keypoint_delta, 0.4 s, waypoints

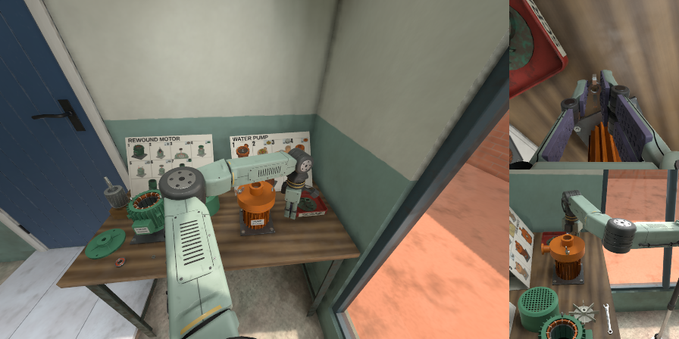R 148 534 482, 0 100 0, -38 0 -93, 15. Base. Camera 599, 0 56 83, 100 0 0

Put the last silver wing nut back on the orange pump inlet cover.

R501455500484501487513501512 B500500500
